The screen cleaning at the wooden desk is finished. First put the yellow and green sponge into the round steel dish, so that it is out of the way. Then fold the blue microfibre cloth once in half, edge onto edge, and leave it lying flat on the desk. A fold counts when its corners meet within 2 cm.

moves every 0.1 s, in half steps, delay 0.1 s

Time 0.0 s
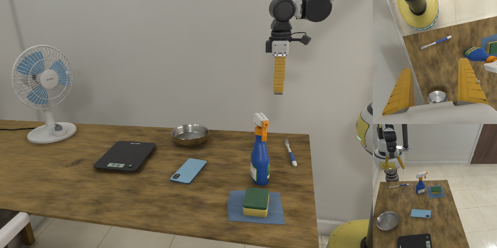C522 R575594547500600500473500404111e667474545

hold
R502498486500506500500
R504492464500514500494
R503488438500522500500
R499486416500530500491
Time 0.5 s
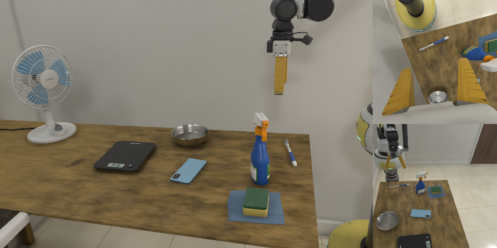C522 R576593542500600500467500406106e668474544

R491488403500536500500
R486490398498538500496
R477494400498538500500
R471496399498538500496
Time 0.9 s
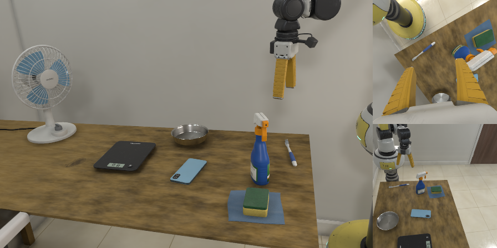C522 R574591522500600501444501417098e667474541

R469498403498536502500
R466498405498536502496
R462498404498538502500
R460502404498538502500
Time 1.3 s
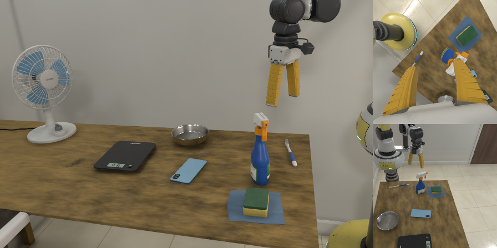C522 R566590499500600501422501437091e656477534

R460504404496538501500
R462506408496538499500
R458514407498538500500
R458524407498538502500
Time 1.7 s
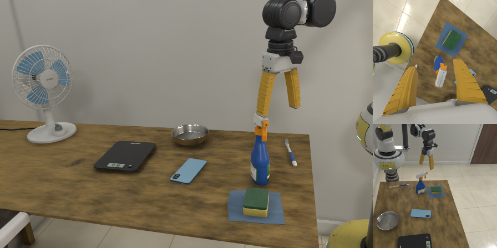C522 R559591482501600501409501458091e649481528

R458540419498536502500
R459556432498536502500
R460574450498536502500
R466586472498538502500
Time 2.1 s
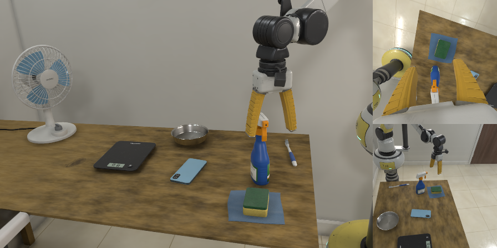C522 R550601466500600501401501484091e637489517

R473592491498538502500
R476598498500538500500
R480592500500534500500
R484578501500528500500
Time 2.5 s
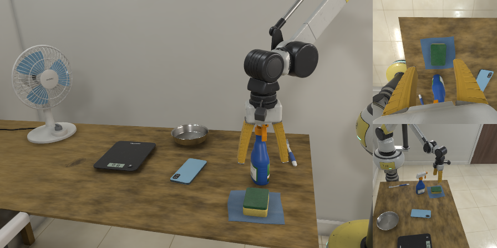C522 R545620464500600500401500511091e626500511

R489558502500522500500
R494544501500516500500
R498526502500510502500
R500510502
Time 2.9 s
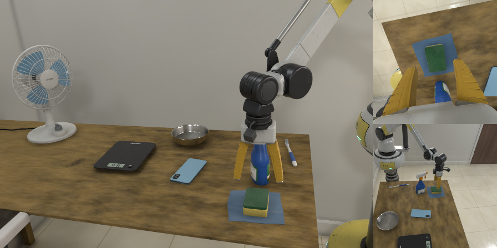C522 R543632464500600500403500526091e619508508

hold
hold
R498528500
R496558499
R494574497
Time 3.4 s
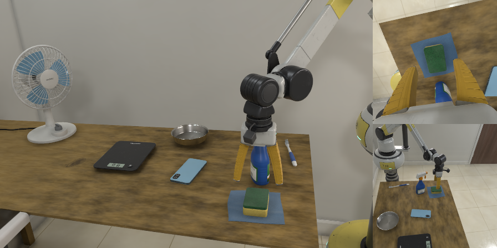C522 R543634464500600500404500527091e618509507

R496570499
R500556500
R498540500500500500460
R500522500500500500460
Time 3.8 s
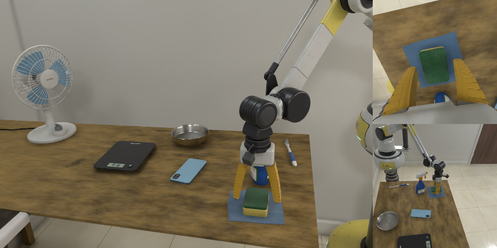C522 R542649464500600500404500527091e613518505

R500508500500500500460
R500502500500500500460
R500500500500500500476
hold
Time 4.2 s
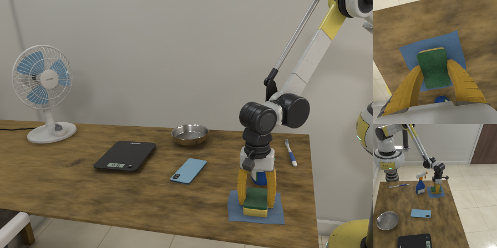C522 R542652464500600500404500527053e612521504

hold
hold
hold
R496476499
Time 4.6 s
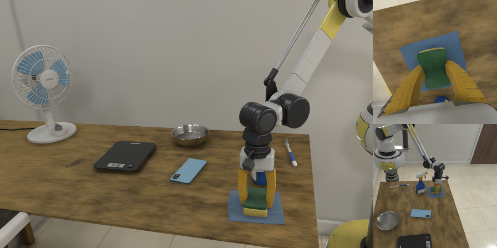C522 R542652464500600500404500527046e612520504

R487452502
R463446516
R437454535
R428470562500498500500
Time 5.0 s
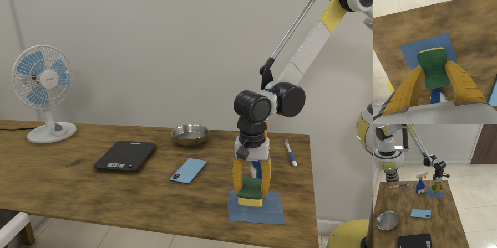C522 R537643466500600500404500527045e613517506

R436480584500494500500
R444482600500492500500
R447484602500490500500
R451482603500490502500
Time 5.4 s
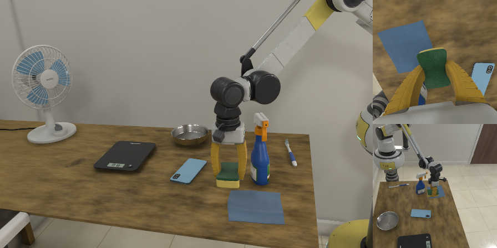C522 R524638484501600500403501522045e609518515

R453482603500490502500
R453482603502490500500
R453484605502490500500
R457486606502490502500
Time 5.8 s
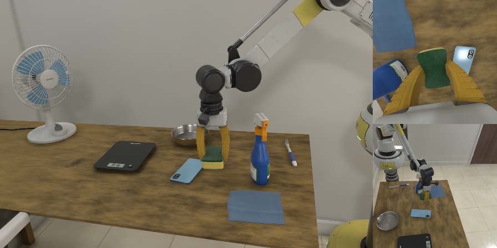C522 R514634505501600500401501515045e606517525

R461486607500490502500
R462488609500490500500
R464490611502490500500
R470492612502490500500
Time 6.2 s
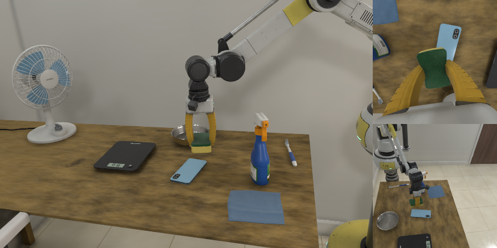C522 R506632528501600499400501508045e603519536

R474492609502492502500
R478496614502492502500
R481498617502490500500
R484500611500490500500
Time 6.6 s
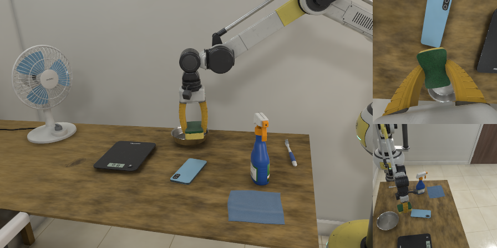C522 R501630551500600500400500501045e601522546

R485502609500490500500
R487504597502492500500
R489508583502494500500
R491510561502496502500
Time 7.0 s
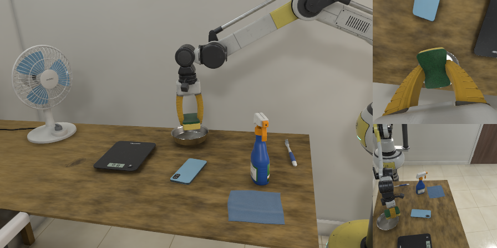C522 R498631573501600500400501494045e599527556

R495512540502496502500
R499508518
R499504506
hold
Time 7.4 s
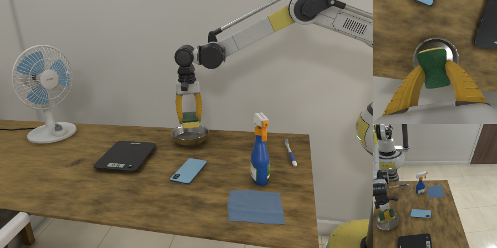C522 R497633580500600500400500492045e598531561

hold
R498524500
R498548500
R496562501
R496558501
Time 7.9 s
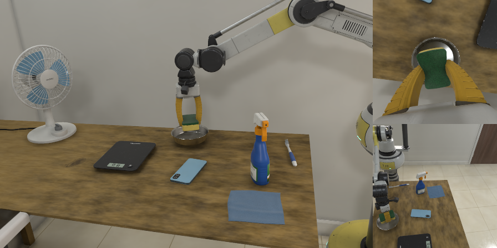C522 R496639580500600500400500492045e596536561

R498548500
R498534500500500500528
R498518500
R500508500
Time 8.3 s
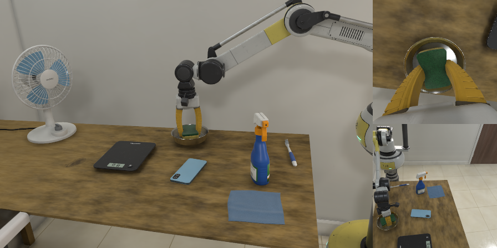C522 R496648580500600500400500492045e595541561

hold
hold
hold
hold
